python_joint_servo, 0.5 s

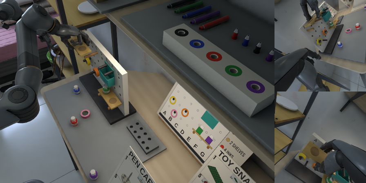R joints 87 10 -62 76 44 -89 72, 612 187 278, 4 0 -100, 99 11 4, 51, tips 19 40 122, 29 107 123, 6 108 125, -13 40 67. L joints 109 117 -119 122 106 -40 -14, 493 399 185, 0 0 -100, -87 50 0, 71, tips 17 13 122, 29 -105 124, 6 -44 75, -13 -40 66. Torso joints 731. Camera 476 -727 921, 30 62 -73, 90 -44 0
right.servo_j([1.524, 0.166, -1.074, 1.323, 0.775, -1.545, 1.251])
right.gripper.move(0.051)
right.move_thumb(0.019, 0.040, 0.122)
right.move_index(0.029, 0.107, 0.123)
right.move_middle(0.006, 0.108, 0.125)
right.move_ring(-0.013, 0.040, 0.067)
left.servo_j([1.903, 2.048, -2.081, 2.136, 1.856, -0.701, -0.248])
left.gripper.move(0.071)
left.move_thumb(0.017, 0.013, 0.122)
left.move_index(0.029, -0.105, 0.124)
left.move_middle(0.006, -0.044, 0.075)
left.move_ring(-0.013, -0.040, 0.066)
torso.move(0.731)

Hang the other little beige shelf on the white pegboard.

right.servo_j([1.529, 0.131, -1.107, 1.260, 0.752, -1.535, 1.266])
right.gripper.move(0.036)
right.move_thumb(0.020, 0.046, 0.120)
right.move_index(0.029, 0.102, 0.124)
right.move_middle(0.006, 0.106, 0.125)
left.servo_j([1.903, 2.049, -2.080, 2.138, 1.855, -0.701, -0.246])
left.gripper.move(0.070)
left.move_middle(0.006, -0.044, 0.074)
